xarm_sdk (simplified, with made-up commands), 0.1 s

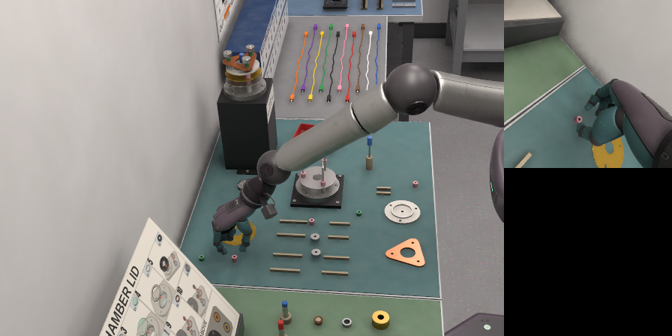R 725 227 41, 0 0 -100, 94 34 0, 15, tips 15 26 124, 15 68 125, 6 44 74, -10 40 66, -21 39 60. Base. Camera 308 1378 1180, 23 -77 -60, -97 -23 -8
arm.set_servo_cartesian([725.2, 227.1, 40.8, 180.0, -0.2, 110.1])
arm.set_gripper_position(136)
arm.move_thumb(15.2, 25.6, 124.0)
arm.move_index(15.3, 68.4, 125.2)
arm.move_middle(6.3, 43.6, 74.0)
arm.move_ring(-10.2, 40.1, 66.0)
arm.move_little(-20.9, 38.9, 59.6)
base.move(0.0, 0.0, 0.0)

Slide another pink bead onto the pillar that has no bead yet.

arm.set_servo_cartesian([724.6, 227.0, 32.8, 180.0, -0.2, 110.1])
arm.set_gripper_position(140)
arm.move_thumb(15.2, 25.6, 123.9)
arm.move_index(15.1, 68.7, 125.1)
arm.move_middle(6.1, 43.9, 74.1)
arm.move_ring(-10.2, 40.5, 65.9)
arm.move_little(-20.6, 38.8, 59.7)
base.move(-0.1, 0.0, 0.0)
